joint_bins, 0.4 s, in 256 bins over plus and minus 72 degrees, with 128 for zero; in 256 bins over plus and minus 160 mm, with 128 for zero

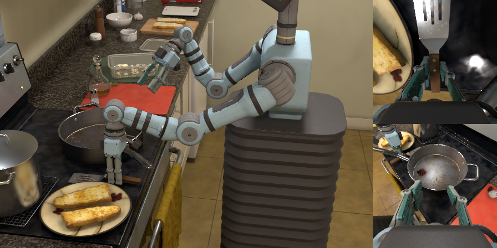R joints 42 -3 110 36 -111 -24, 504 -67 187, 49 58 -65, 78 -63 2, 58. L joints 55 9 54 0 -109 -9, 529 303 21, 1 9 -100, -2 -100 -9, 22. Torso joints 382. Camera 67 1726 1025, 14 -87 -48, -99 -16 0

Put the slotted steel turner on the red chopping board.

128 128 128 128 128 128 124 154 125 94 124 137 112 13 128
